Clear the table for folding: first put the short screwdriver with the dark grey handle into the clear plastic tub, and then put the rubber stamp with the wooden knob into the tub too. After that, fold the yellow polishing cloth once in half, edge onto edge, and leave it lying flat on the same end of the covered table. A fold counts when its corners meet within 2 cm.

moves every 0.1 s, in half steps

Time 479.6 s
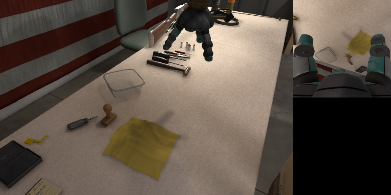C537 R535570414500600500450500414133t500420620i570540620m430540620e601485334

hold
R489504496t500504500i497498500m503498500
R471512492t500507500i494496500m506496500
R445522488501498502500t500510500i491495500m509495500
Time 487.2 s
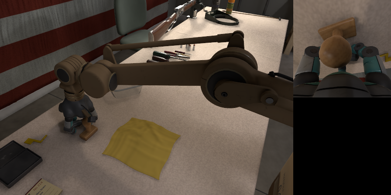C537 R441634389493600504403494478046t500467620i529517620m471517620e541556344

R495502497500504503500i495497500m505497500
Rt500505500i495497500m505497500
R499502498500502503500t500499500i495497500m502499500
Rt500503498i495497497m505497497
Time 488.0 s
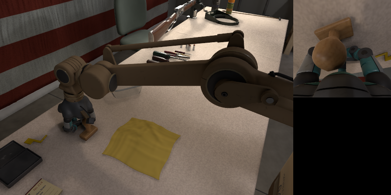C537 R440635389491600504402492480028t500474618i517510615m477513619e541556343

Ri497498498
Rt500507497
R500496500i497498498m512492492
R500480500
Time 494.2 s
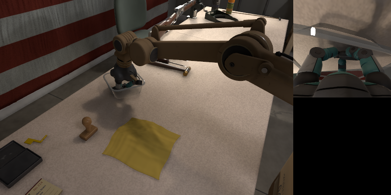C537 R475633448491598517402494479026t500477616i519511617m477513618e557555367

Rt500490502i510506501m493504500
Rt500486503i511506502m490506501
Rt500490503m493504502
Ri506504502
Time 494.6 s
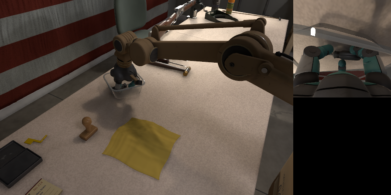C537 R475633448491598517402494479047t500465619i528516618m470517619e557555367

Rt500498501m498501501
hold
Ri502501501
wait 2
R502482499
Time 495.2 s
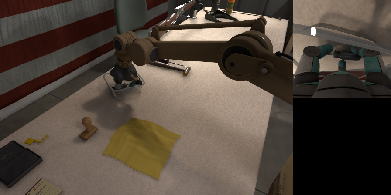C537 R475632448491598517402494479051t500464620i531518619m469518620e557555367

R500460500
R500434500
R500416497t500498500i501501500m499501500
R497406487497500500500i502501500m498501500
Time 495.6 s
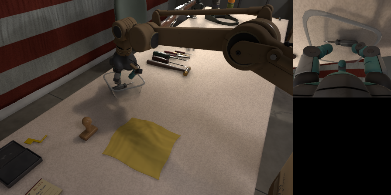C537 R475617448491598517402494479052t500463620i532518620m468518620e558548366

R492410473496500498500t500498500
R482434448496500498500
R472458423496500498500
R468478408494500499500
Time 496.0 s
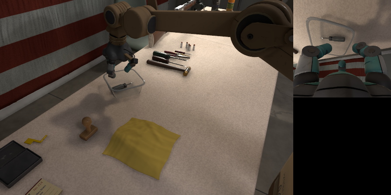C537 R470605435492599513402495479055t500462620i533519620m467519620e558537361

R466490405494498499500
R468496403494498499500
R468496403495500497500
R469496405495500497500
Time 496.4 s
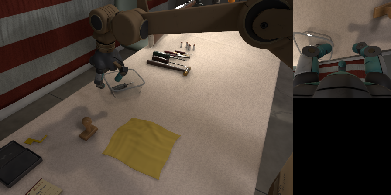C537 R463604414493599510402496479056t500462620i533519620m467519620e556528352

R467496406494500499500
R466494405494500499500
R468496403493500498500
R467504406
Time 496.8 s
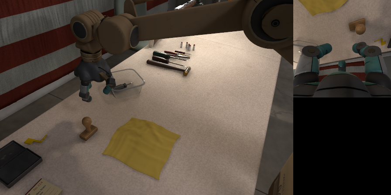C537 R456604394494600506402496479056t500462620i533519620m467519620e553524343

R469514412494498499500
R477532432494498499500
R484544454494500499500
R491542476
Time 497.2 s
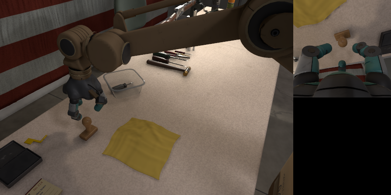C537 R452611381495600503402496479056t500462620i533519620m467519620e550526338

R497532490497500500500
R500518497
hold
hold
hold
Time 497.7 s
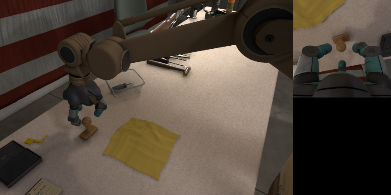C537 R451614380495600502402496479056t500462620i533519620m467519620e548528338

R503512500t500501500i499500500m501500500
R504526499
R503536500
R502538499
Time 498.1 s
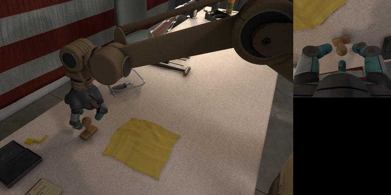C537 R452619380495600502402495479054t500463620i533519620m467519620e548530339

R502532499
R502524499
R500512500
hold
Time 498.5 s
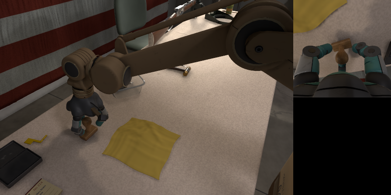C537 R452625380495600502402496479054t500463620i533519620m468519620e547532339

hold
Rt500502500i498499500m502499500
Rt500505500i495497500m505497500
Rt500508500i492496500m508496500
Rt500511500i490494500m510494500
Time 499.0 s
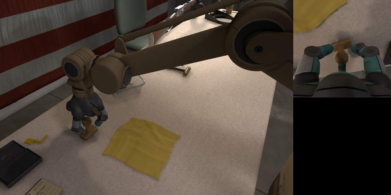C537 R452625380495600502402496479047t500467620i529517620m471517620e546533339

Rt500512500i489494500m511494500
Rt500512500i489493503m511493503
Rt500505499i491495502m509495502
Rt500506498i492495495m508495495
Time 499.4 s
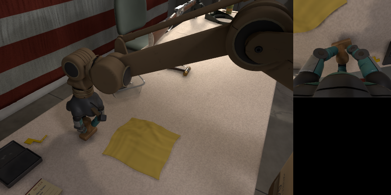C537 R452625380495600502402496479024t500479620i520512624m480512624e547532339

Rt500505497i491495491m509495491
hold
Ri495497494m505497494
Rt500504498m505497496
